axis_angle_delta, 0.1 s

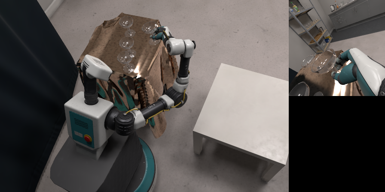R 627 -123 962, -2 88 -47, 100 -1 -6, 10, tips 15 33 124, 24 59 125, 6 58 125, -10 43 56, -22 42 51. Camera -234 -697 2112, 38 34 -86, 43 -89 -16

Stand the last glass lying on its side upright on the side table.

position: 0.5 6.3 -0.3; rotation: 0.70 -0.27 0.66 8.8; gripper: 0.0; thumb: 0.2 1.7 -0.6; index: -0.2 -0.8 -0.3; middle: -0.1 -0.8 -0.3; ring: 0.0 -0.1 0.0; little: 0.1 -0.1 0.0
